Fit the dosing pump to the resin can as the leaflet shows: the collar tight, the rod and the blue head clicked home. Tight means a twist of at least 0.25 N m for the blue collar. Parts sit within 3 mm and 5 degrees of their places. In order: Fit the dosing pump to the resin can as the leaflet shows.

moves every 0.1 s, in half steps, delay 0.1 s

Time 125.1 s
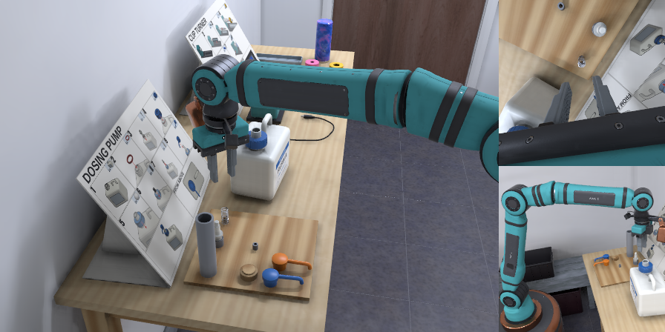C534 R483665486500600500415500447032

R502574499
R503572497
R502566499500498500500
R502556499
R502548499
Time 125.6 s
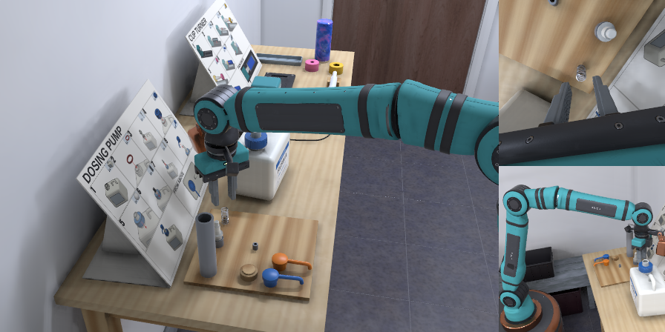C534 R483681486500600500415500447032

R502538499
R502530499
R502518499
R502510499
hold
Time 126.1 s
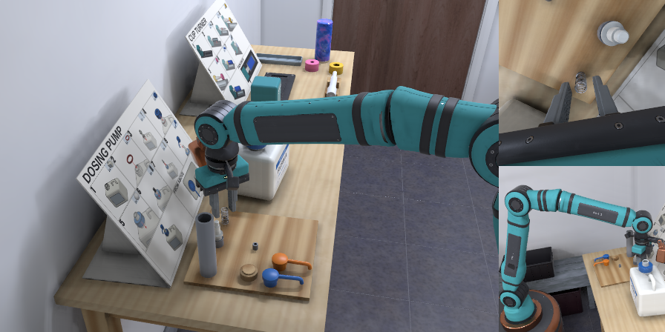C534 R483688486500600500416500446032

hold
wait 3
R501498502
hold
hold
hold
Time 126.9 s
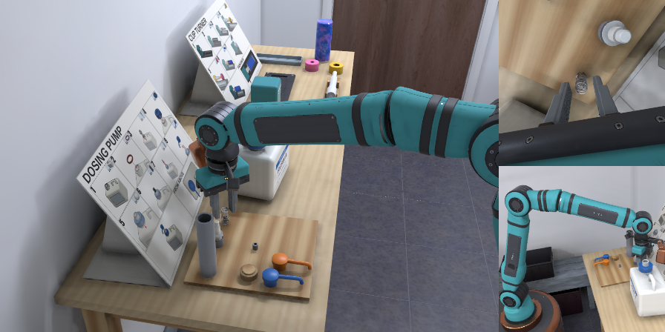C534 R483689486500600500416500446032

hold
R503496497500500500497
R504496499500500500508
R504498499500500500497
hold
R502498499500500500497
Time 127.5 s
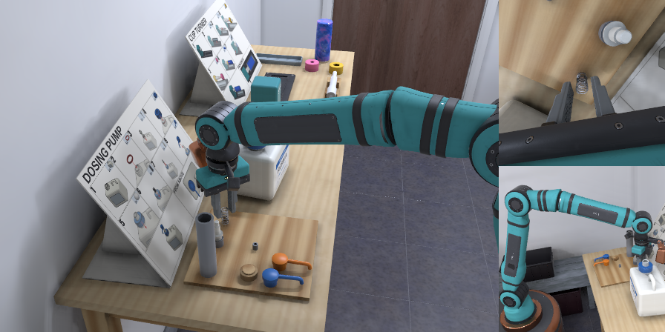C534 R484689486500600500416500446026

hold
R502496499500500500497
hold
R502498499500500500497
hold
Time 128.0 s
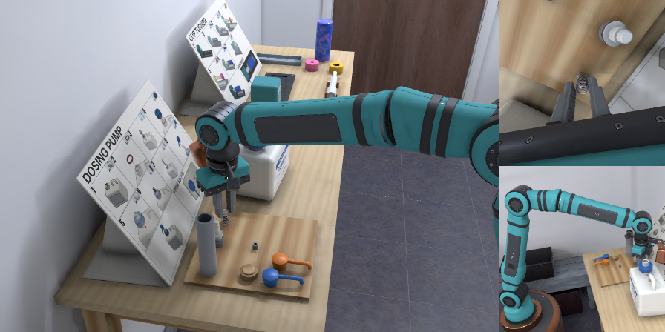C534 R484689486500600500416500446020

R502498499500500500497
hold
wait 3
R502494499
R502488499
R502478499
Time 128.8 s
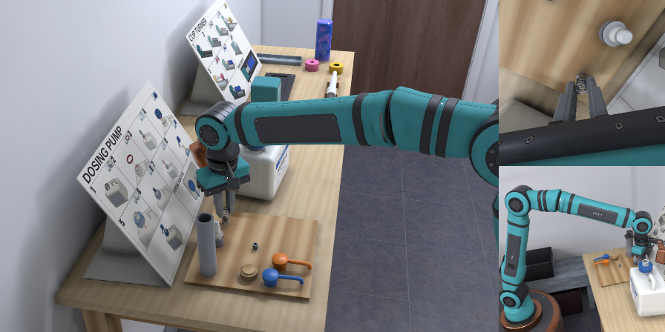C534 R484689486500600500416500446016

R502466499
R503452497
R504440499
R504430499
R503424500
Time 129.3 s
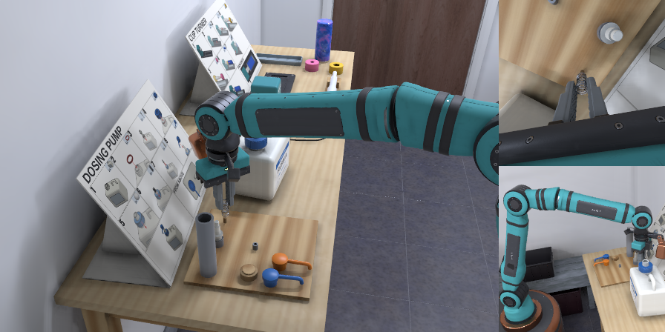C534 R484682486500600500416500446016

R502418499
R502416499
R502414499
R502414499
R500414500
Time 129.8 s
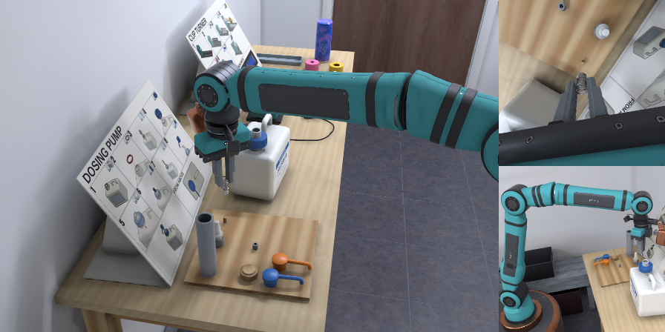C534 R484665486500600500416500446016

R500416500
R501416502
R504420507
R513424521
R520436536
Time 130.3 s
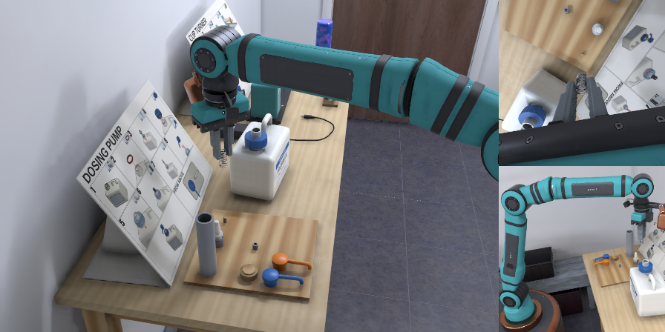C534 R484647486500600500416500446016

R526454552
R531472561
R536486570
R539492574
R542492574
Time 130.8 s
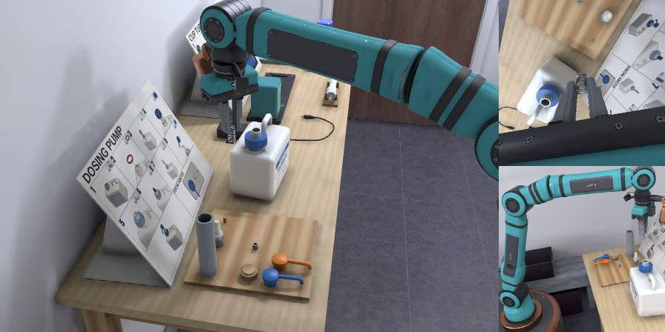C534 R489638497500600500416500446016

R541492573
R541496570
R541498567
R535506560
R528514552
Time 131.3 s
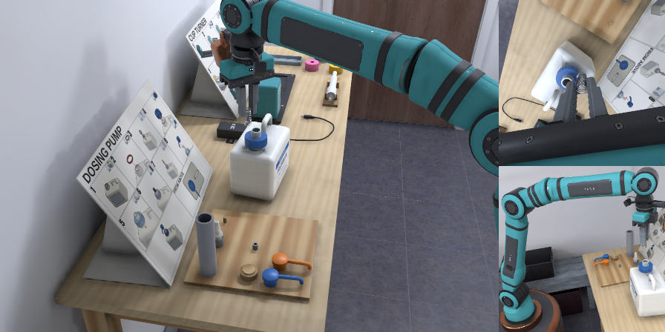C534 R497637513500600500416500446016

R518526537
R515532527
R510530512
R507524505
R502516499
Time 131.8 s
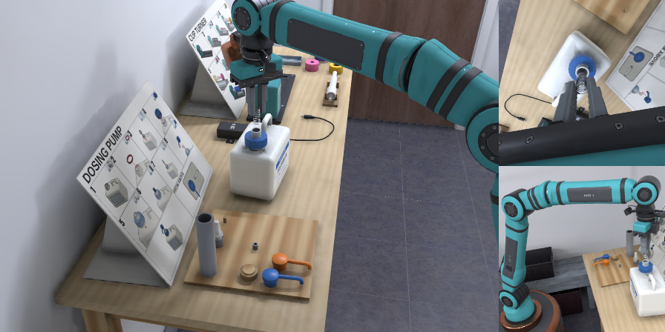C534 R502643522500600500416500446016

R499508498
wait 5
R502498496
hold
hold
hold
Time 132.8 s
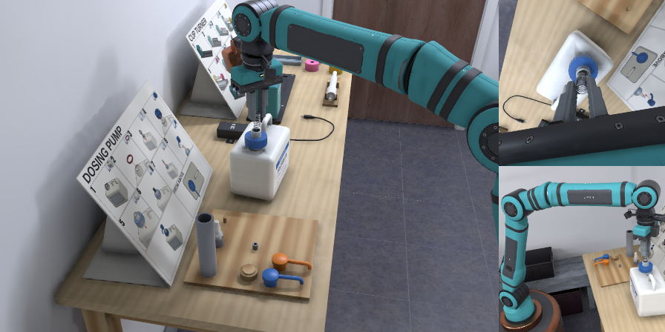C534 R502645522500600500416500446016

R499498496
R496500495
R496502495
R497504497
R500504497
R500502497
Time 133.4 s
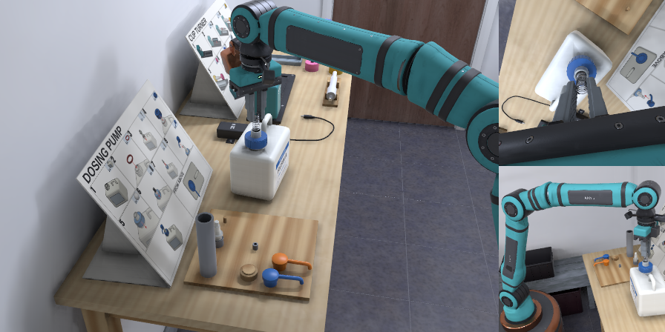C534 R501646521500600500416500446016

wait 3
R500498497
R500500497
R500504497
R502506496
R500496497
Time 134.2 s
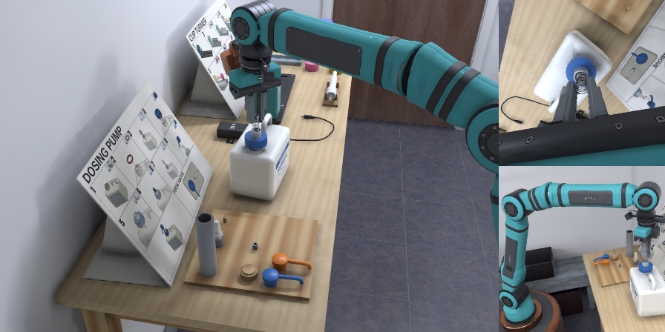C534 R501647521500600500416500446016

R500494497
hold
hold
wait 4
R503496500
hold
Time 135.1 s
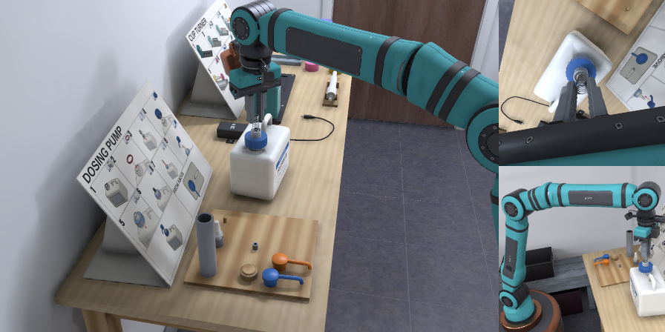C534 R501647521500600500416500446016

hold
R503498497
R502500496
R502502496
R500502497
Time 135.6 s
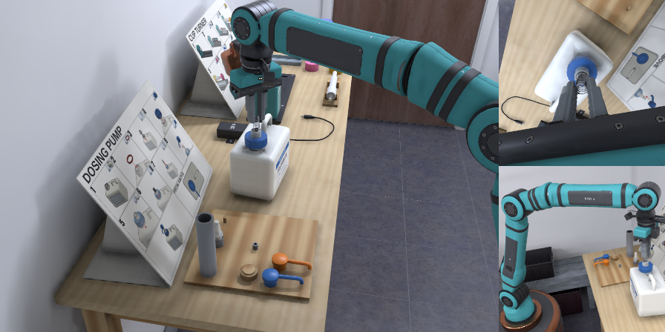C534 R501647521500600500416500446016

R502504499
R502506499
R500508497
R500510497
R500510497
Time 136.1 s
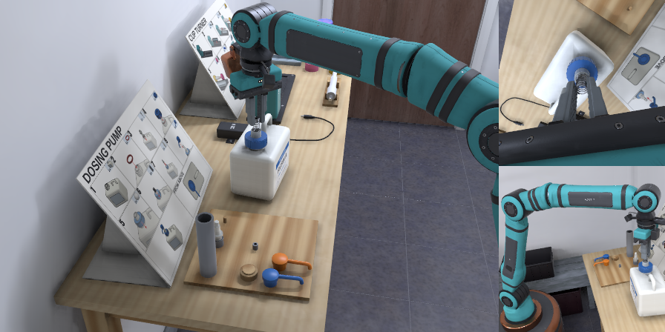C534 R501649521500600500416500446016

R500510497
R500510497
R502508496
R502508496
R503504497
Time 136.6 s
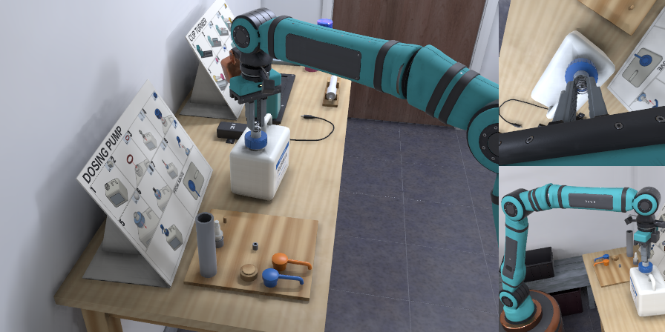C534 R501652521500600500416500446016

hold
hold
hold
R500498497500500500512
hold
hold
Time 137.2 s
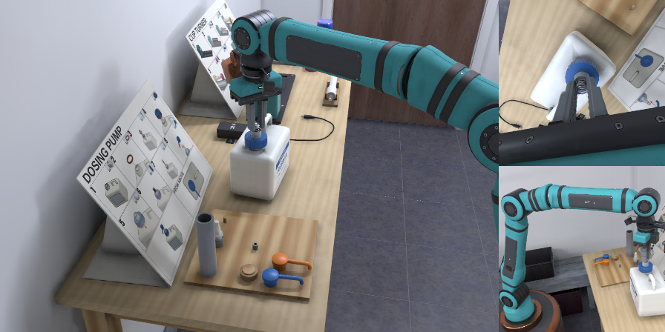C534 R501652521500600500416500446016

hold
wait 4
R502492496
R499488493
R495478485501502502500
R489470475
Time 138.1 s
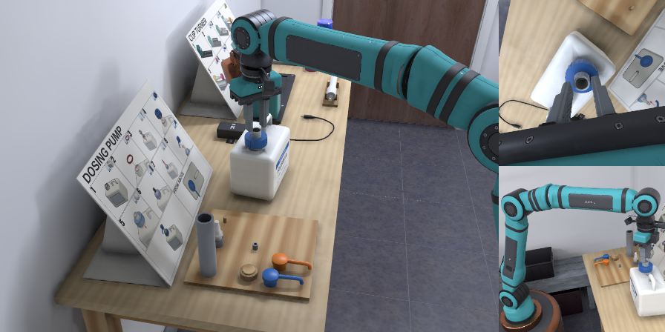C534 R501652521500600500416500446028

R485466458
R480470443500502500500
R476478429
R471486420500504500500
R469492414
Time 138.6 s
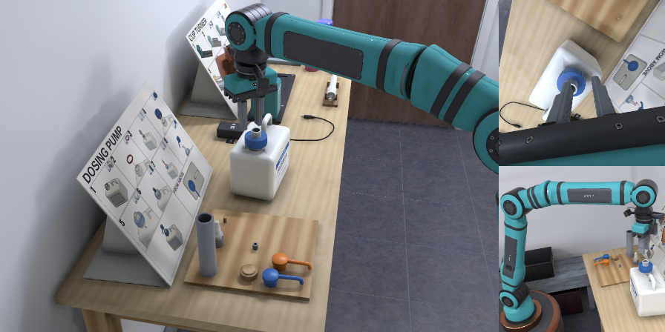C534 R498647513500600500415500448028

R467496415500504500500
R467498415
R466498414
R467498412498502501500
R467498412498504501500
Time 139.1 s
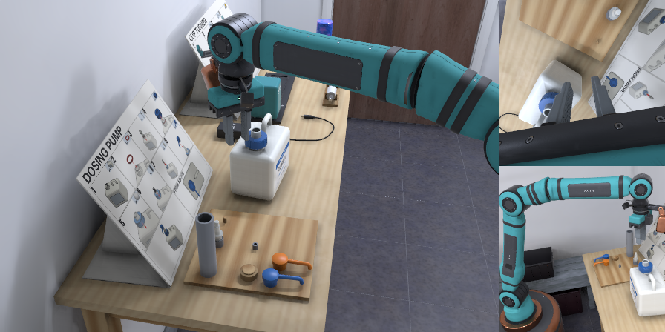C534 R491646495500600501414500449028

R469502414
R466506414500504500500
R470516418
R474530423500504500500
R482550439
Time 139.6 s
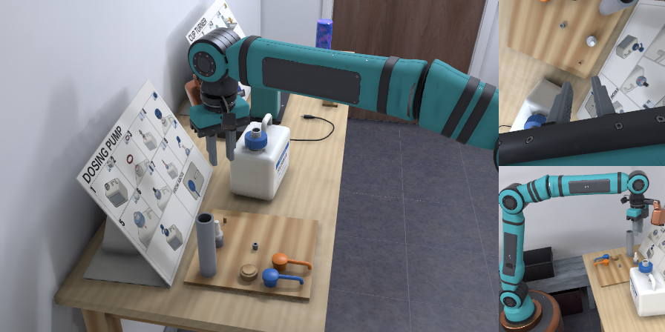C534 R483647476500600501412500452028

R489568457
R496580477
R497586490
R500586497
R499584498
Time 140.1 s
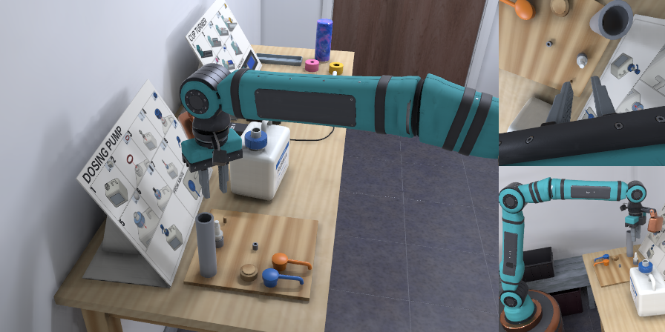C534 R480662467500600501412500453028

R502578499
R502572499
R502564499
R503554500
R503542500
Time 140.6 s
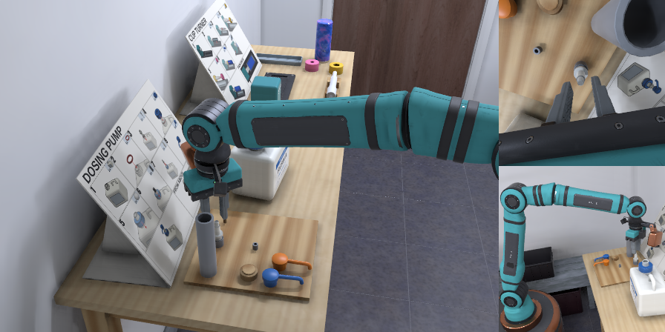C534 R480679467500600500412500453028

R504534499
R502522499
R502512499
hold
hold
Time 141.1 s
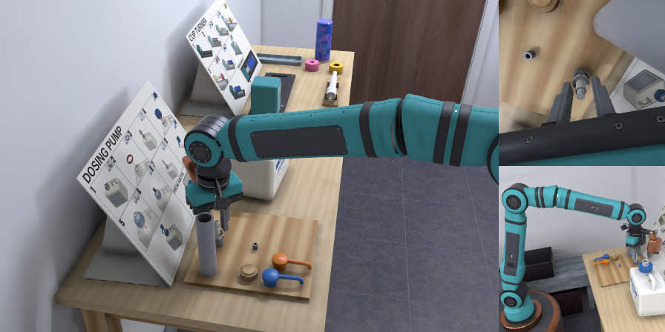C534 R480687467500600500412500453028

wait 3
R503498500
R503498503
hold
hold
R502498499
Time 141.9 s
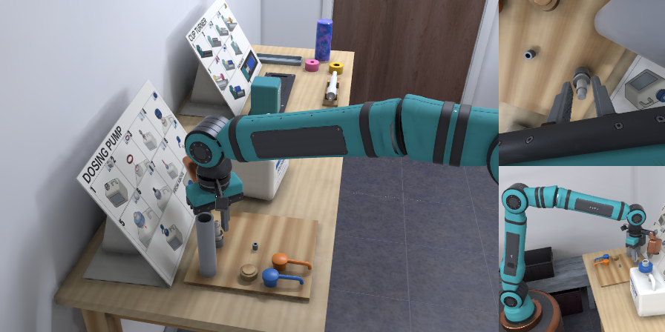C534 R480687468500600500412500453028

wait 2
R503498497500500500493
R503500497500500500472
hold
R503500497
hold
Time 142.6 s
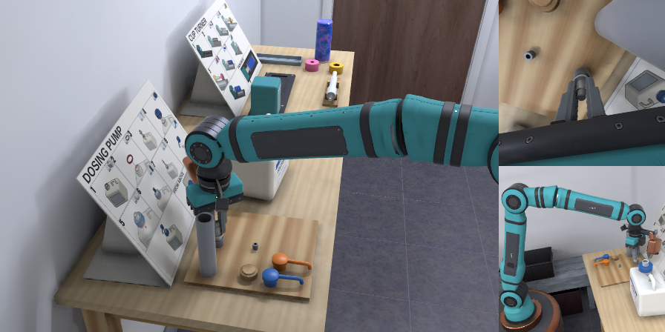C534 R481687467500600501412500453012

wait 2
R502496499
R502492499
R502482499
R502468499
R502454499
R502442499
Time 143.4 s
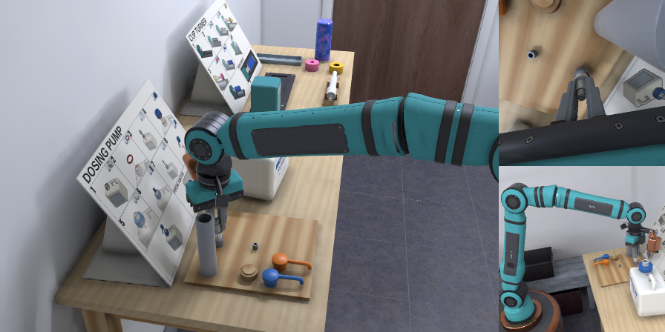C534 R481684467500600500412500453012

R502428499
R502420499
R503414497
R503414497
R503412497
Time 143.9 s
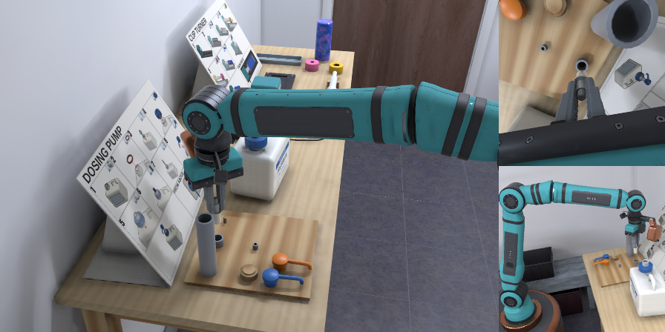C534 R481669467500600500412500453012

R502412499
R501412502
R504414507
R507418518
R513424531
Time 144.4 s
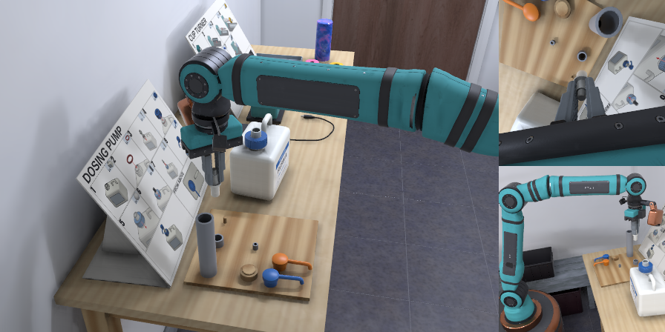C534 R481650467500600500412500453012

R519436547
R526450562
R531466571
R534478576
R535486578
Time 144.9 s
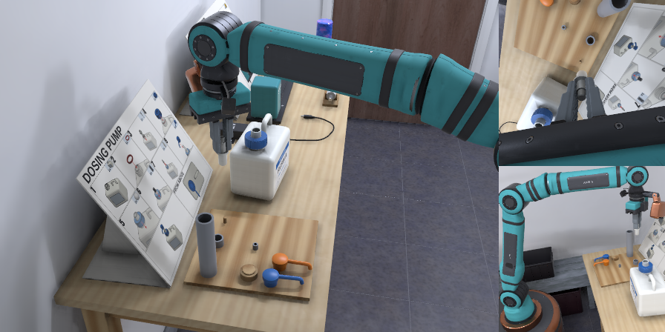C534 R485639479500600500412500453012

R533488579
R532488578
R531488579
R532490581
R533490579
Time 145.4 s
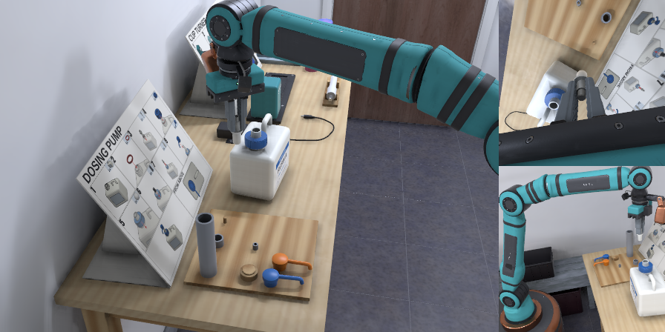C534 R492637496500600500412500453012

R535490578
R534488576
R530494572
R526500567
R521512556
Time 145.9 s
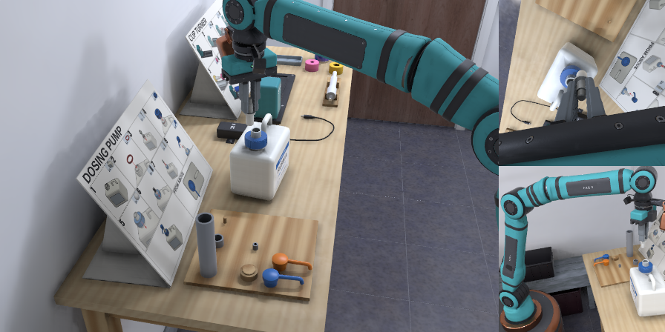C534 R498635513500600500412500453012

R519524544
R512532529
R510534518
R504528507
R504520502
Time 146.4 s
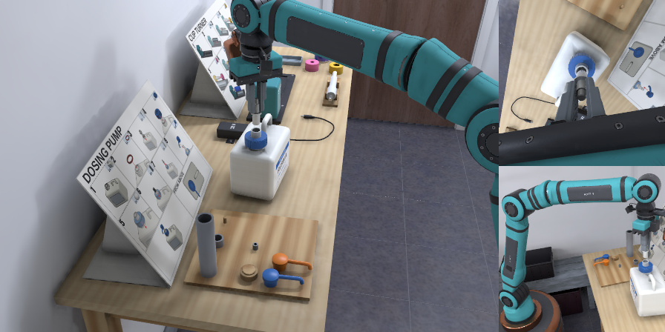C534 R501641521500600500412500453012

R502512499
hold
R500502497
hold
hold
